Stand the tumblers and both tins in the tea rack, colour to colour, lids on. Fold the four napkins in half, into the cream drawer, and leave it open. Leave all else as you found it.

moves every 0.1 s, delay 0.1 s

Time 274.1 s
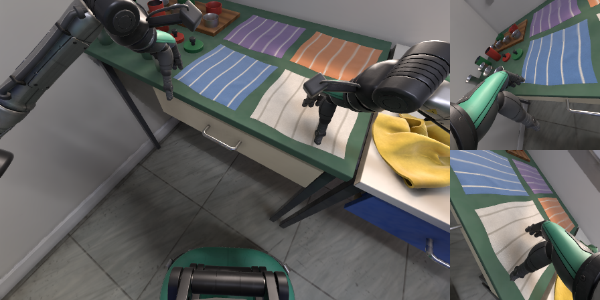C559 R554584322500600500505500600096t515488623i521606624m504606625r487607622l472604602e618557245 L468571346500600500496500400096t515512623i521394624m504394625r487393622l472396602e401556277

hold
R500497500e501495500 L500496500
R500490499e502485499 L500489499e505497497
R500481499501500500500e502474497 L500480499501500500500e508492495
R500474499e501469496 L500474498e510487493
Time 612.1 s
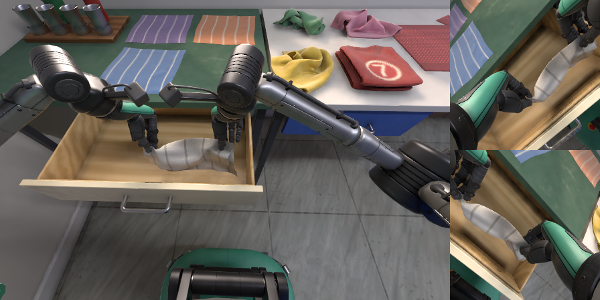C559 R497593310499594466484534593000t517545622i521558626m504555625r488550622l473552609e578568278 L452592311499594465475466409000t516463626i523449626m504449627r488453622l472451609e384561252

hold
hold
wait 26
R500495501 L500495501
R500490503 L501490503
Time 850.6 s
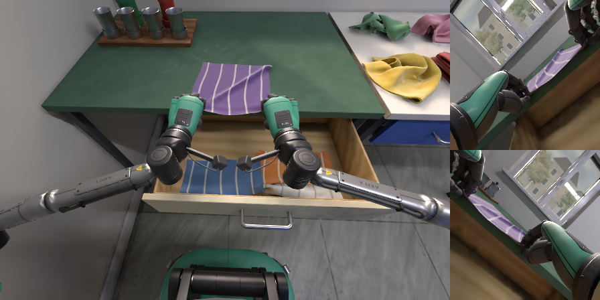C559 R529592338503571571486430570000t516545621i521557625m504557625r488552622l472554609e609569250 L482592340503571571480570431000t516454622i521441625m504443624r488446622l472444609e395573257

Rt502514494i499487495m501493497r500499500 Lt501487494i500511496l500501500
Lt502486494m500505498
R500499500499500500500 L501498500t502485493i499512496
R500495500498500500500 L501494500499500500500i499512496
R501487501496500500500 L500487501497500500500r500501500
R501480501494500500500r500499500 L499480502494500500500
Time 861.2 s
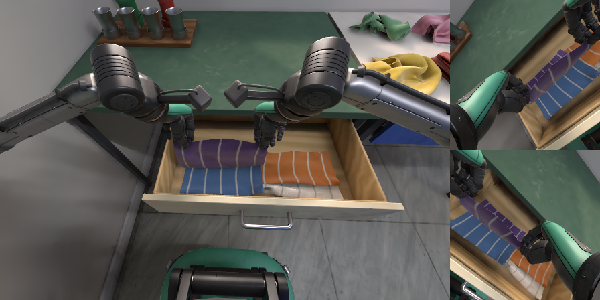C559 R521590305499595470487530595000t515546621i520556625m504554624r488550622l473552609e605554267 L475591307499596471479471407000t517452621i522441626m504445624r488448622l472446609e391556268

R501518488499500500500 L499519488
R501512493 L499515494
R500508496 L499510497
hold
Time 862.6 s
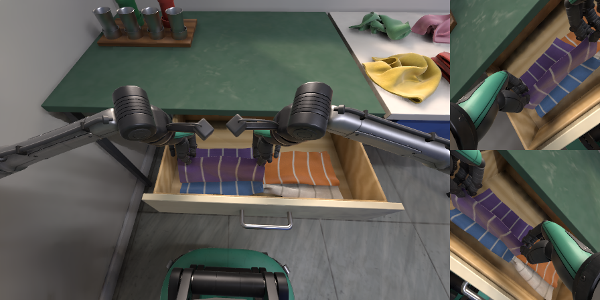C559 R522602304499595469487530594000t516546621i520556625m504554624r488550622l473552609e606558265 L474604306499595470479470407000t517452621i522441626m504445624r488448622l472446609e390559265

R500513513505500500500 L499512512504500500500
R501513513505500500500 L500512512504500499500
R501512513504500500500 L500513512504500500500
R501512512504500500500 L501512512504500500500
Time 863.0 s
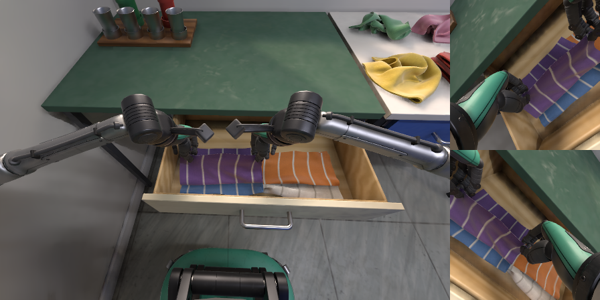C559 R522607309499597474487525596000t516546621i520556625m504554624r488550622l473552609e605559265 L474609310499596473478474406000t517452621i522441626m504445624r488448622l472446609e391561264

R500512513505500500500 L501512512504500500500
R500513513505500500500 L501511512504500500500
R500512513505500500500 L501511511505500500500e501501501
R500513511505500500500 L501511510505500499500
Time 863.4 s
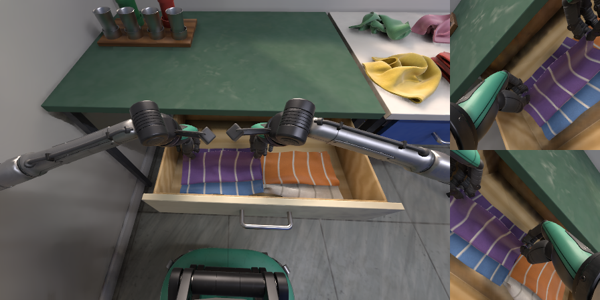C559 R522612315499598480487520597000t516546621i520556625m504554624r488550622l473552609e604561264 L475614315499598478478479405000t517452621i522441626m504445624r488448622l472446609e392563265

R500513512505500500500 L501511510505500499500
R500513512505500500500 L501512510504500500500
R501513513506500500500 L501512512504500500500
R501514511506500500500 L501511512504500500500
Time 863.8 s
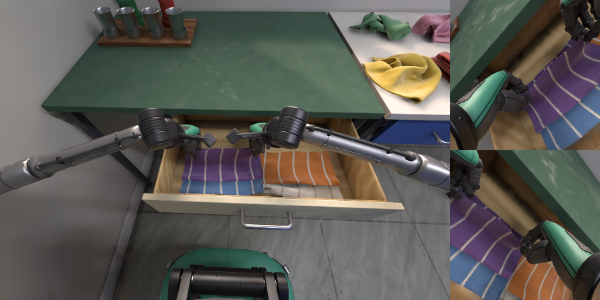C559 R522617320499599486487514598000t516546621i520556625m504554624r488550622l473552609e603563264 L475619320499599485478485404000t517453621i522441626m504445624r488448622l472446609e393564265

R501511508504500500500 L501508509504500500500
R501506505 L501505505
R501502503502500500500 L501503503
hold
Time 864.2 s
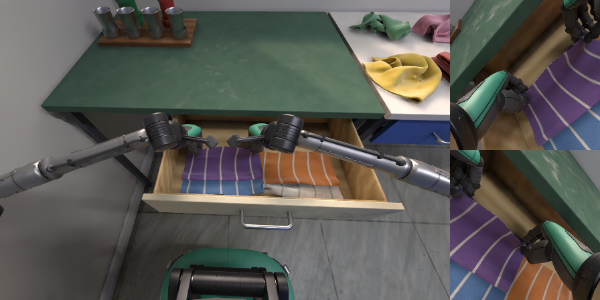C559 R523622324499600492487508599000t516546621i520556625m504554624r488550622l473552609e602565263 L476622324499599489478489403000t517453621i522441626m504445624r488448622l472446609e395565265

hold
L499499499501500499500
hold
hold
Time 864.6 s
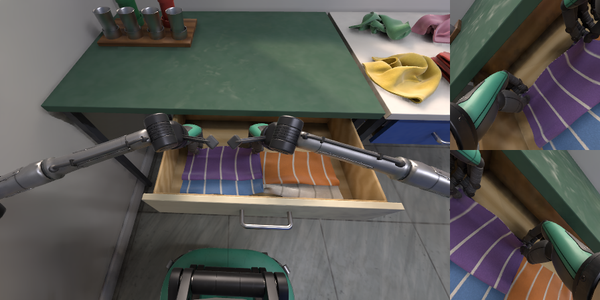C559 R523622324500600493487507599000t516546621i520556625m504554624r488550622l473552609e602565263 L476623324500599489478490403000t517453621i522441626m504445624r488448622l472446609e395566265

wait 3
R500499501t502510496i500490496m500498499r499502500l499502500 L500499501t501490495i499510496m501502499r500498500l500498500
R500498502t500496500i501501499m500507500r499511501l499507501 L500498502t499504500i499501499m500493501r499491500l500492501
R500497502t500480503i501513500m500516501r500516501l498519501 L500497502t499521503i499490500m500486502r500483500l500484501
R500496502t499475503i500517500m500517501r501518500l500520500 L500497502t499527503i500486500m500485501r500482500l500482500
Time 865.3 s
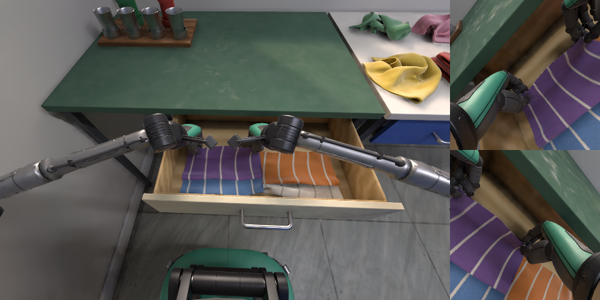C559 R523622325500600493487507599000t515544621i521557625m504558624r487557622l472557610e602565263 L476622324500599490478490403000t516455621i521441625m504441624r487442622l472441610e394565265

R500496502t499479502m500513501r501510499l501513499 L500495502m500488500l501488499
R500495502t500491500m500506500r500508499l501507499 L499494502m500494500l501494499
R500495502t500497500 L500493502
R500493501 L500493502
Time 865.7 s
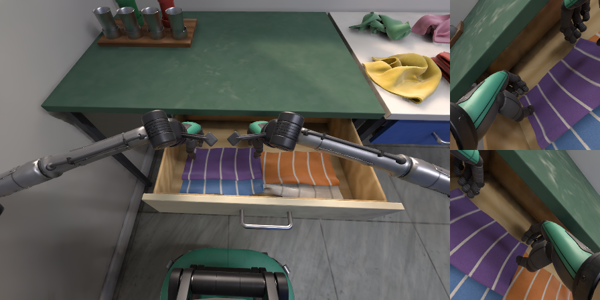C559 R523620325500600493487507599038t515521624i521573625m504573625r488571622l472574609e602564264 L476621325500599490478490403037t515479624i521427625m504427625r487427622l473426609e394565265

R501491500 L501491501l500499500
R501488498e503493502 L501489499
R501487494 L501487496
R500485488 L502485491
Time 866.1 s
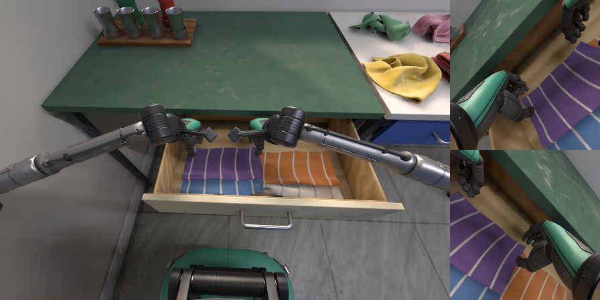C559 R523616325499600493487507599039t515520624i521574625m504574625r488574622l472576609e603562264 L476617325500599490478490403038t515480624i521427625m504427625r487426622l473424609e394564266

R500484483 L502481487
R501480481 L501478484
R502477484 L501474487
R502476488 L501474491
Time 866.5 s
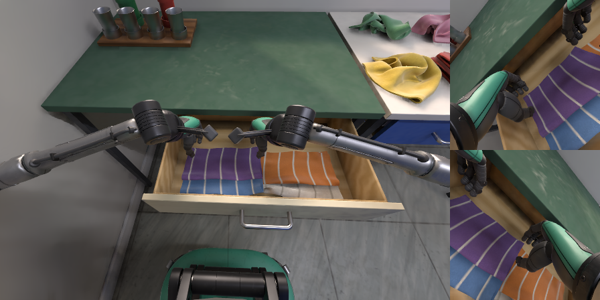C559 R523610320499600493487507599039t515520624i521574625m504574625r488574622l472576609e606561263 L476610321500600490478490403038t515480624i521427625m504427625r487426622l473424609e393562265

R502484494 L501483495
R500493498
hold
hold
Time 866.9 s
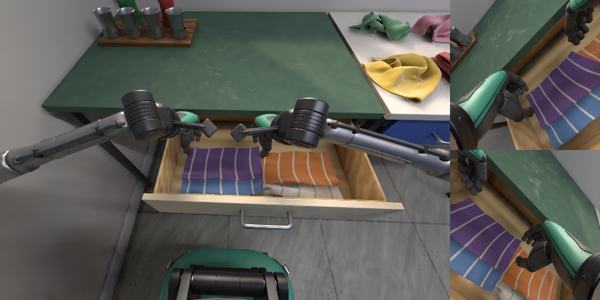C559 R524604317499600493487507599039t515520624i521574625m504574625r488574622l472576609e607559263 L476604319500599490478490403038t515480624i521427625m504427625r487426622l473424609e392561266

hold
R500494499r500501500 L501494499i500499500m500499500r500499500l500499500
R501487499t500498500i500502500m500502500r500502500l501502500 L501487499501500501500t500502500i500498500m500497500r500497500l500498500e499494504
R502477499501501500500 L501479499503500501500
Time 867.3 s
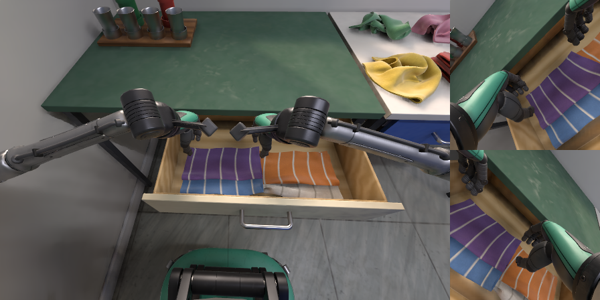C559 R524602316500600493487507599040t515520624i521574625m504574625r488575622l472576609e607558263 L477601318500600490478491403040t515481624i521426625m504426625r487425622l473423609e392560267

R503472500502501500500t500497500i500503500m500503500r500502500l500503500 L500474498504500500500t500503500i500498500m500498500r500497500l500498500
R504467500503501500500t500495500i500505500m500505500r500505500l500505500e504486503 L500468498504500500500t500505500i500495500m500496500r500496500l500495500
R507465501504500499500t500497500i500502500m500503500r500503500l500503500e506484502 L501464498505500500500t500502500i500497500m500498500r500498500l500497500
R509463502505500499500t500493500i500506500m500506500r500507500l501504500e507484500 L501462500506499500500t500507500i500493500m500493500r500494500l500494500
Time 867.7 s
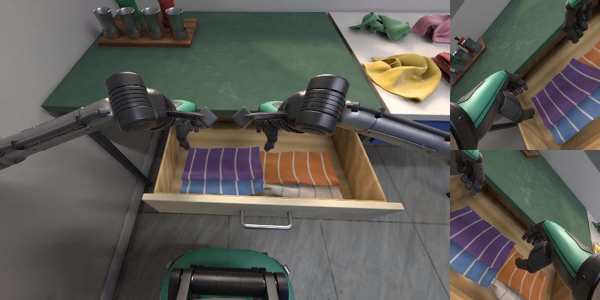C559 R525591317499600496488504599048t515516624i521578625m504579625r488579622l472581609e608555264 L477591318500600495478495402047t515484624i521422625m504422625r487421622l473419609e392557268

R511464503505500500500t500498500i500502500m500502500r500502500l500502500e508486498 L501462501506500500500t500502500i500498500m500498500r500498500l500498500
R512463503506500500500t500493500i500507500m500506500r500506500l500507500e509485496 L500461503505500500500t500507500i500494500m500494500r500493500l500494500
R512463502506500500500t500498500i500502500m500502500r500502500l500503500e509485495 L500461504505500500500t500502500i500498500m500498500r500498500l500498500
R512462502506500500500t500493500i500507500m500507500r500507500l500505499e508484495 L499463505506500500500t500507500i500493500m500493500r500493500l500495499
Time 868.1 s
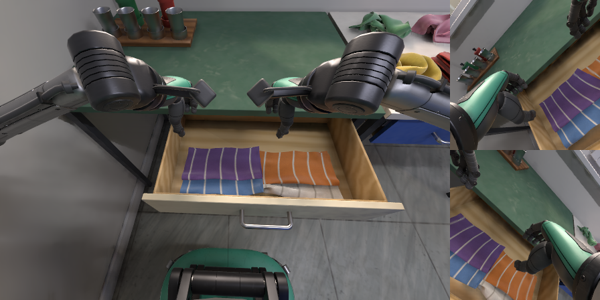C559 R530576318500600504488496599059t515510624i521584625m504584625r488584622l472588610e611548263 L477576319500600504479503402058t515490624i521416625m504417625r487416622l472413609e392553271

R511464502505500500500t501498500i500502500m500502500r500502500l500501500 L498466504506500500500t500502500i500498500m500498500r500498500l500499500
R510469502504500499500t501493500i500506500m500506500r500506500l500506498 L498472503505500500500t500506500i500494500m500494500r500494500l500495499
R507475502504500499500t500498500i500502500m500502500r500502500l500502499 L499478503503500500500t500502500i500498500m500498500r500498500l500498500
R506483503t500493500i500507500m500507500r500507500l500506498 L500484503503500500500t500507500i500493500m500493500r500493500l500494498
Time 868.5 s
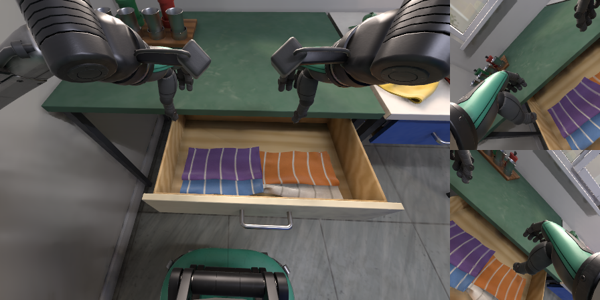C559 R534563319500599511488489599070t515504624i521589625m504589625r488590622l473591609e614543261 L476563321500599511479511403069t515495624i521411626m504411626r487410622l472409609e393549274

R504489502502500500500t500489500i500509500m500511500r500511500l499510496 L500490502t500511500i500490500m500489500r500489500l500491496
Rt500485499i500514499m500515500r500514500l500509496 L500495500t500515499i499489500m500485500r500488500l500490495
Rm500511500r500508500l499510495 L500498500i499493499r500491499l500492496
Ri500505499r500505500 Lt500505499i500494499m500494500r500494499
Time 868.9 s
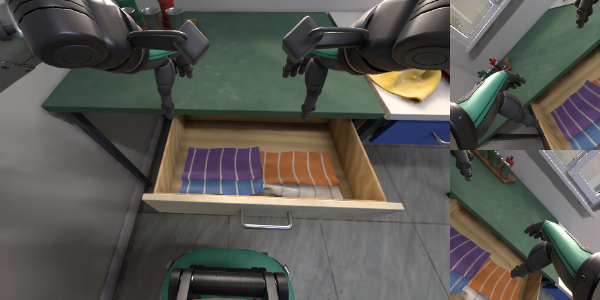C559 R535559320501599514488487598096t515489623i521604625m504605625r487604622l472601604e615541261 L476559322500599513479513403096t515511624i521398625m504396626r487397622l472398603e393547275

hold
hold
hold
hold
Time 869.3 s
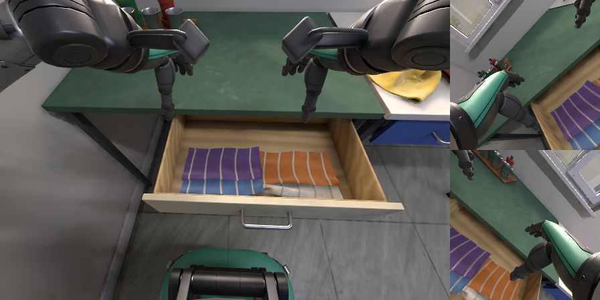C559 R535559320501599514488487598096t515488623i521605624m504606625r487606622l472605602e615541261 L476559322500599513479513403096t515512623i521394624m504394626r487394621l472396602e393547275

hold
hold
hold
R500499500
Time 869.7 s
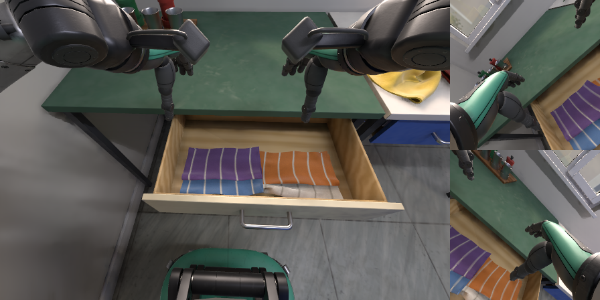C559 R535559320501599514488487598096t515488623i521605624m504606625r487606622l472605602e615541261 L476559322500599513479513403096t515512623i521394624m504394626r487394621l472396602e393547275

hold
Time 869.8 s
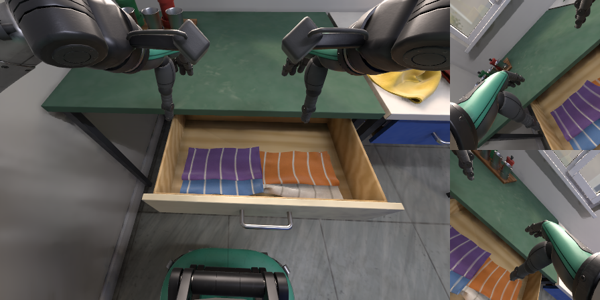C559 R535559320501599514488487598096t515488623i521605624m504606625r487606622l472605602e615541261 L476559322500599513479513403096t515512623i521394624m504394626r487394621l472396602e393547275

hold
R500500500
hold
hold
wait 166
done
